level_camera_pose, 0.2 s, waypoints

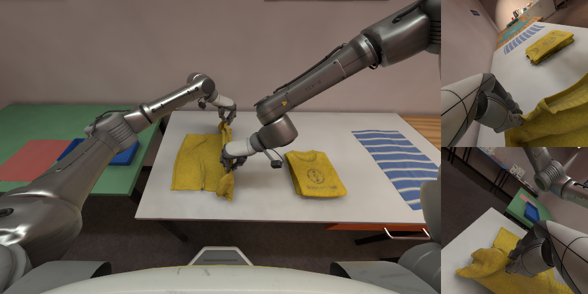R 36 493 306, -13 99 2, -99 -13 8, 0, tips 17 42 136, 24 55 136, 7 55 136, -11 51 132. L 35 493 569, 7 100 1, -99 7 -12, 0, tips 17 -42 135, 22 -55 136, 6 -54 136, -11 -52 132. Base. Head 0 50. Camera 1450, 0 77 64, 100 0 0
R509623327487599502401487508000t500500500i500500500m500500500r500500500 L509623392507600501401507488000t500500500i500500500m500500500r500500500 B500500500 E500500

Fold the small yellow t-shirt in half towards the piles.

R515624326484599502402483513000t504526490i497486495m499492496 L515624393505600501402505483000t503476491i499515494m500507497
